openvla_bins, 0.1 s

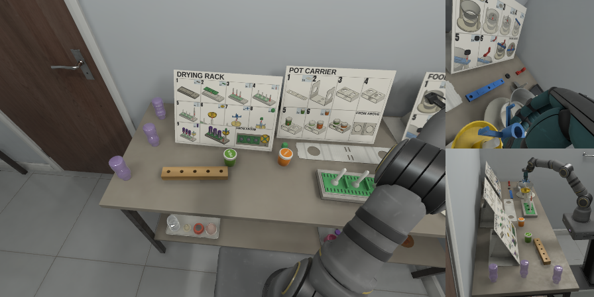R 633 -7 580, 0 65 76, 100 -7 5, 14, tips 12 27 104, 18 54 105, 4 54 105. Base. Head 5 50. Camera 679, 0 -64 -77

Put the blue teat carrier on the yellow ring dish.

128 130 130 128 128 128 0 128 128 128 128 128 128 128 128 128 128 128 128 128 128
